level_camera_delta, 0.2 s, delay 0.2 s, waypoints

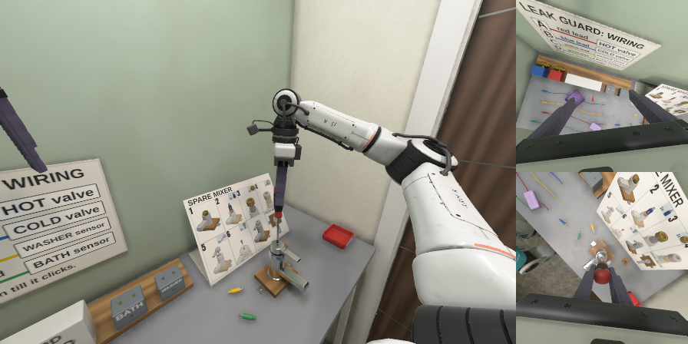R 62 240 452, -4 100 1, 9 -1 100, 31. L -398 95 212, -16 95 27, 42 -19 89, 128. Base. Camera 555, 0 33 94, 100 0 0

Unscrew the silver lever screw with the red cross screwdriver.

R500503501500428500469 L500500501500501500500 B500500500
